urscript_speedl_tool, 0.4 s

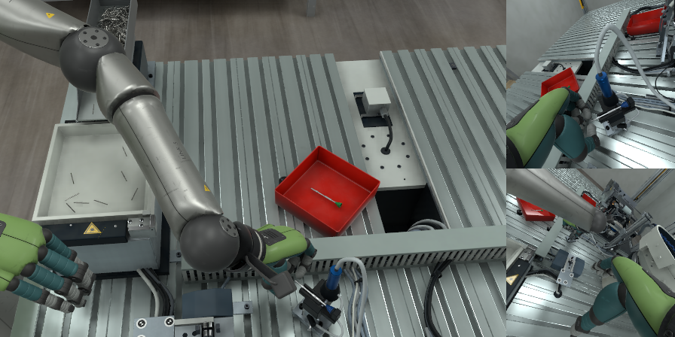R -257 536 265, 0 100 0, 99 0 -12, 96, tips 15 -12 123, 21 106 124, 4 106 125, -13 107 122, -28 104 102. L 67 711 336, 19 97 -17, -68 0 -73, 3, tips 17 -34 106, 18 -59 108, 6 -44 74, -10 -40 66, -22 -39 60. Camera 806, 0 78 62, 100 0 0

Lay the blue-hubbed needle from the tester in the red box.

speedl(in_tool([0.000, 0.000, 0.000, 0.00, 0.00, 0.00]), a=5) # right
rq_move(0) # right
set_thumb([0.000, 0.000, 0.000]) # right
set_index([0.000, 0.000, 0.000]) # right
set_middle([0.000, 0.000, 0.000]) # right
set_ring([0.000, 0.000, 0.000]) # right
set_little([0.000, 0.000, 0.000]) # right
speedl(in_tool([0.010, 0.001, 0.006, 0.00, 0.00, 0.00]), a=5) # left
rq_move(250) # left
set_thumb([0.000, -0.005, -0.001]) # left
set_index([0.001, 0.004, 0.000]) # left
set_middle([0.000, 0.000, 0.000]) # left
set_ring([0.000, 0.000, 0.000]) # left
set_little([0.000, 0.000, 0.000]) # left
